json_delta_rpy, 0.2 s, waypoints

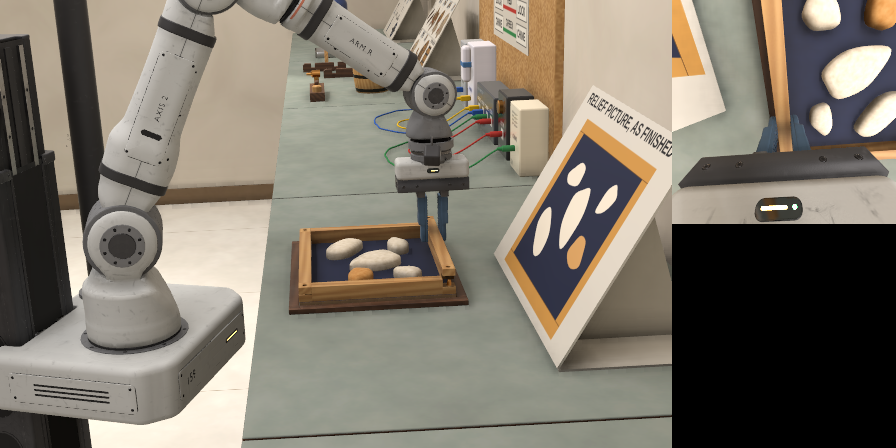R 491 206 40, 1 -2 -100, -95 -32 0, 17. Camera 816 -1291 533, -29 91 -30, 95 29 -5

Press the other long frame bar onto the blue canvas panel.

{"arm": {"position": {"x": 0.0, "y": 0.0, "z": -1.1}, "rotation": {"roll": 0.0, "pitch": 0.0, "yaw": -0.1}, "grip": 0.08}}
